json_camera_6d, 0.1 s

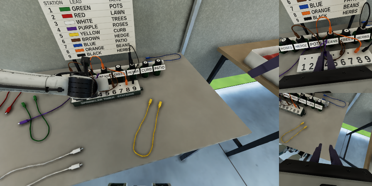R 368 -68 350, -15 37 92, 90 -33 28, 32. L -209 -39 573, -17 -9 98, 97 -19 15, 11. Base. Head 0 50. Camera 492, 0 -64 -76
{"right": {"position": [0.368, -0.068, 0.350], "rotation": [-0.402, -0.871, 0.284, 0.903, -0.326, 0.278], "gripper": 0.032}, "left": {"position": [-0.209, -0.039, 0.573], "rotation": [-0.170, -0.979, -0.116, 0.970, -0.187, 0.153], "gripper": 0.011}, "base": [0.000, 0.000, 0.000], "head": [0.002, 0.870]}

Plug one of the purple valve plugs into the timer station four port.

{"right": {"position": [0.368, -0.068, 0.350], "rotation": [-0.402, -0.870, 0.284, 0.903, -0.326, 0.278], "gripper": 0.032}, "left": {"position": [-0.209, -0.035, 0.579], "rotation": [-0.169, -0.979, -0.115, 0.971, -0.186, 0.152], "gripper": 0.000}, "base": [0.000, 0.000, 0.000], "head": [0.005, 0.868]}
